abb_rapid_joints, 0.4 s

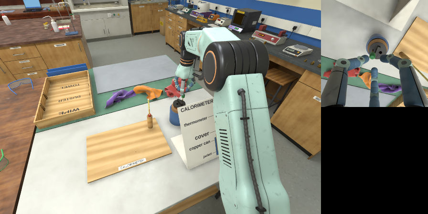R joints 18 37 66 1 74 -100, 581 -184 220, 0 0 -100, 15 99 0, 31, tips 0 -23 146, 20 12 146, -20 12 146. Torso joints 321. Base. Camera 45 176 680, 68 -29 -67, -40 -92 0
MoveAbsJ [17.8,36.6,65.8,1.4,73.7,-99.6], vmax, fine, tool0;
g_MoveTo 30.8;
Set_thumb [0.0,-23.1,145.8];
Set_index [20.4,11.9,146.1];
Set_middle [-20.4,11.7,145.8];
Set_torso [321.4];
Set_base [0.0,0.0,0.0];

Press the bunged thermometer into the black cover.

MoveAbsJ [9.0,32.3,66.0,0.7,77.8,-90.6], vmax, fine, tool0;
g_MoveTo 21.9;
Set_thumb [0.0,-21.0,145.9];
Set_index [17.9,10.0,145.8];
Set_middle [-18.0,10.1,145.6];
